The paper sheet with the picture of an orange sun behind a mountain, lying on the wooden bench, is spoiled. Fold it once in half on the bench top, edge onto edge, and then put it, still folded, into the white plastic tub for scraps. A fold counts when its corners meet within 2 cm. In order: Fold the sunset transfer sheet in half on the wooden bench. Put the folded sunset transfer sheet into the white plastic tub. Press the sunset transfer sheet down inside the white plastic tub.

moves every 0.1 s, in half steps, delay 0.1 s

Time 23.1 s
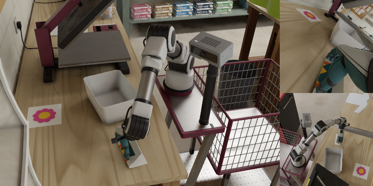C535 R490720466499600501463499593089t515495624i521599625m504599625r487599622e527623520

R517522508
R512522507
R508518503
R505516504
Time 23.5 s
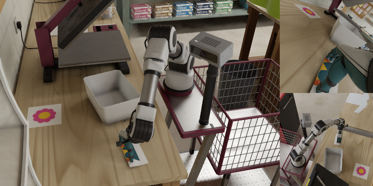C535 R494726467499600501463499593089t515495624i521599625m504599625r487599622e528624519

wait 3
Rt500503501i500498500m500498501r500499500
hold
Rt500506501i500497501r500493500
Rt500513502i500495502m500496501
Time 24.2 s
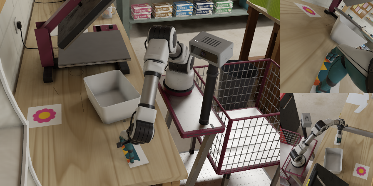C535 R494727467499600501463499593088t515495624i521597625m504598625r487598622e528624519

R502510501t500521502i500491502m500493501
Rt501524501i500489501m500492501
hold
hold
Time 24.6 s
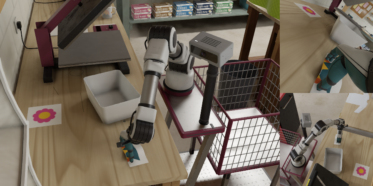C535 R494726467500600500463499593076t514502625i520591627m504594625r487592622e528624519

R502512504t501516499i500494500m500495500r500497500
Rt501516499i500493500m500495500r500496500
Rt501515498i500492499m500494499r500495500
Rt502515497i500490498m500492499r500493500
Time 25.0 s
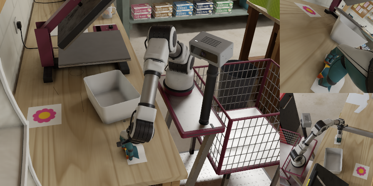C535 R494726467500600500463500593060t514512625i520586627m504590625r487590622e528624520

Rt502515497i500489498m500491499r500492500
Ri500490499m500491500r500490500
Rt500504500m500493500r500490500
Rt500499501m500494500r500492500
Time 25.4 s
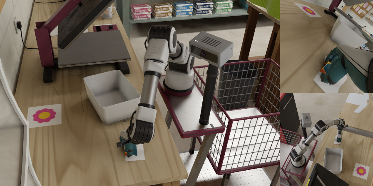C535 R494727468499600501463499593037t516527622i520579625m504581624r487581622e528624519

Rt499497501
Rt499493501i501499500m500499500r500501500
Rt499489502i501501501m500501501r500504500
Rt499488502i501502501m500502501r500505500
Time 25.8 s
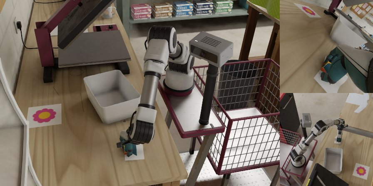C535 R494727468499600502463498593032t516528622i520576625m504576624r487573622e528624519

Rt499487502
Rt499487502i501502500m499502501
Rt499486502
Rt499486501i501502500m499502501
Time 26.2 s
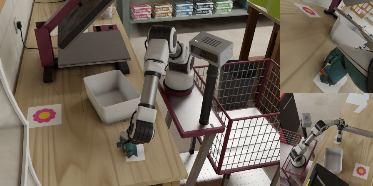C535 R494727467499600501463499593039t515522623i521577625m504577625r487578622e528624519

Rt500486501
Rt500486501
Rt501501500i499498500m500499500r500494500
Rt501511499i499495499m500497499
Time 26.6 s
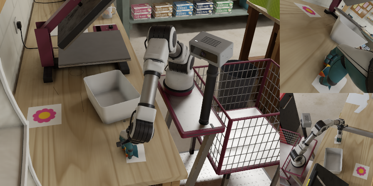C535 R494726467500600500463499593047t515515624i522578625m504577625r487578622e528624520

Rt502519497i499491499m500495499
Rt502522496i500490498m501495499
Rt502520496i500492499m501495499r500499500
Rt501512497i500492499m500495500r500496500
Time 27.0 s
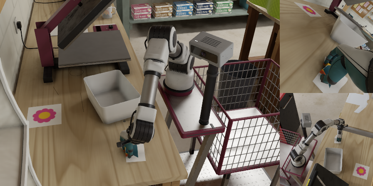C535 R494727467500600500463500593029t516528622i521571624m504573624r487572622e528624519

Rt500504500i500495500m500497501r500497500
R503506500t499493503i500500501m500501501r500501500
Rt499483504i500506502m500506502r500506500
Rt499481503i500508501m500507501
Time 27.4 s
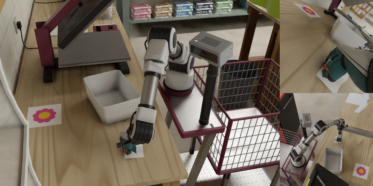C535 R494727468499600502463498593016t516537621i521568624m504569624r487570622e528624519

R503506500t499481502i500509501m500507501r500504500
Rt499482502i500508501m500506501
Rt499483502i500506501m500504501
Rt499485502
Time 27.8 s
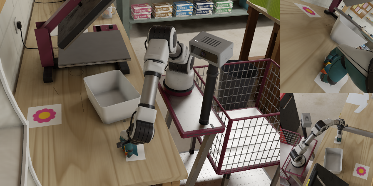C535 R494727467499600501463499593037t515523623i521575625m504576625r487576622e528624519

Rt500484501i501507500m500505501r500504500
Rt500485500m500505501
R504508501t500483499i500507499m500508500r500506500
R504506501t500487499i500502500m500508500
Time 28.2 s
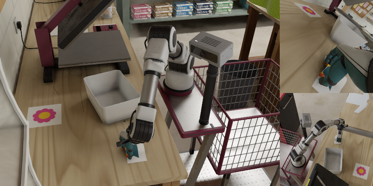C535 R494726467500600500463500593053t515512624i521582626m504579625r487579622e528624520

Rt500488499i500503500m500512500r500506500
R502502501t500494500i500501501m500510501
Rt501494499i500504500m500513500r500506500
R500498503t501499500i500499500m500505501r500501500
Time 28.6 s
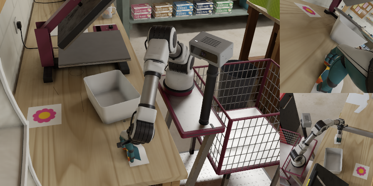C535 R494727467500600501463499593074t514497624i521587625m504586624r487585622e528624519

R500492503t501498500i500499500m500505501
R500482503t500507501i500502500m500500501r500504500
R502464501
R502442501m500500499r500505500e500478520
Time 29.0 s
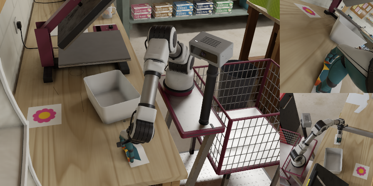C535 R494725467500600501463499593078t515496624i521588626m504592626r487587622e528623520

R502446501i500502500m500501500
R502470501
R502492501
hold
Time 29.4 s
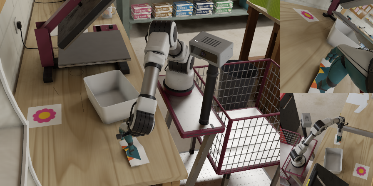C535 R494717467500600501463499593075t515502624i521591626m504592625r487591622e529620523

hold
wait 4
R509524502t500504501i500499500r500499500
R513550500t500509500i499496500m500498499
R510552500t500503500i500499500m500499500
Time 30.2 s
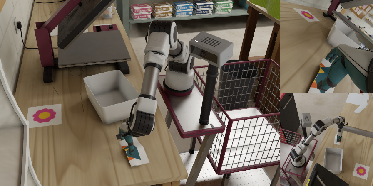C535 R494719467500600501463499593074t515503624i521591626m504592626r487591622e529620522

R504538501t500506500i500497500m500498500
R503520502t500496500i500501500
Rt500496500
Rt500502500i500499500r500494500
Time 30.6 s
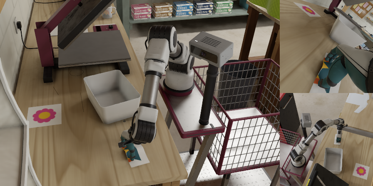C535 R495726467500600501463499593066t515508624i521589626m504591625r487591622e528623519

Rt500508500i500496500m500499500
Rt501512500i500494500m500498500
Rt501512500i500495500m500497500
Rt501513499i500495500m500496500r500498500
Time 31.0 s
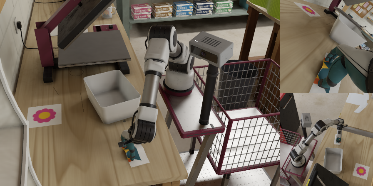C535 R495727467500600500463500593064t515509624i521586626m504590625r487585622e528623520

Rt500512499i500495500m500495500r500497500
Rt500512499i500495500m500495500r500496500
Rt500510499i500494500m500494500r500495500
Rt501509499i500494499m500494500r500495500
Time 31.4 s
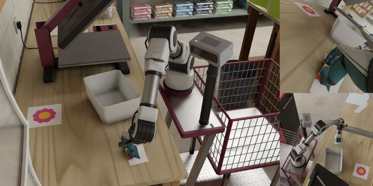C535 R495727467500600500463499593050t515518624i521581625m504586625r487582622e528623520

Rt501508499i500494499m500494500r500495500
Rt501507499i500495499m500495500r500496500
R502506501t500506499i500495500m500496500r500496500
Rt500505500m500496500r500497499
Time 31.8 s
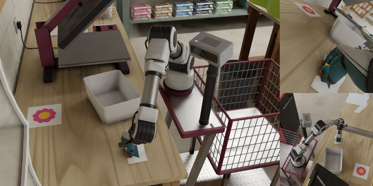C535 R495727467500600501463499593036t516526623i521575625m504580625r487577622e528624519

Rt500504500i500496500m500496500r500497499
Rt500504500i500496500m500496500r500497500
R502504501t500505500i500496500m500496500r500497500
R502502501i500496500r500497500
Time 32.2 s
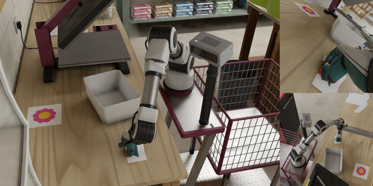C535 R495727467499600501463499593029t515530623i521572625m504576624r487573621e528624519

Rt501505499i500496500m500497500r500497500
R503500502t501505499i500496500m500497500r500496500
Rm500497500
Rt500504499i500497499m500497500r500497500
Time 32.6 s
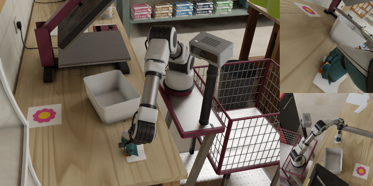C535 R495727467499600501463499593020t515534622i521568625m504572624r487569622e528624519

R502498501i500497499m500497500r500497500
Rt500503499
R502496501i500498500
R503490502t500502500i500498500
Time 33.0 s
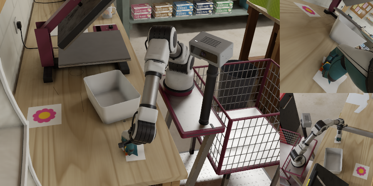C535 R495727467500600501463499593014t516537622i521565624m504568624r487566622e528624519

R503480502i500498500m500499500r500499500
R502462501t500502500i500498500
R502440501t500502500i500498500m500498500r500498500
R502420501t500502500i500498500
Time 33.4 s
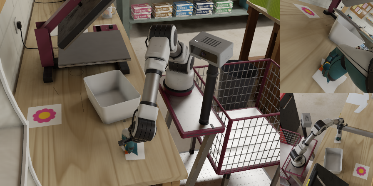C535 R495723467500600501463499593011t516539622i521563624m504567624r487565622e529622521

R502404501t500502500i500498500m500498500r500498500e505468529
R502420501t500503500i500498500r500498500
R500456503i500498500m500498500r500498500
Rt500503499i500497499r500498500
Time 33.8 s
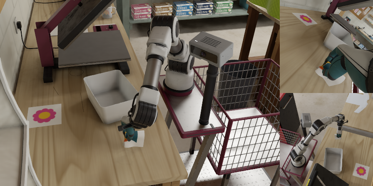C535 R495706467500600501462499593008t516541622i521562624m504565624r487563622e531616526

Rm500498500r500498500
Rt500503499i500497499r500498500
R502498501
hold
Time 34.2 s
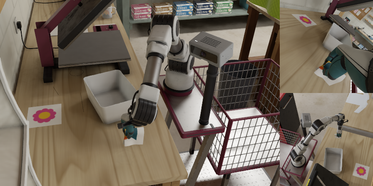C535 R495704467500600501463499593005t515542622i521561624m504563624r487561622e531615526

Rm500499500
R502494504r500499500
R492472527i500497499
R482442557500498500500
R476422575
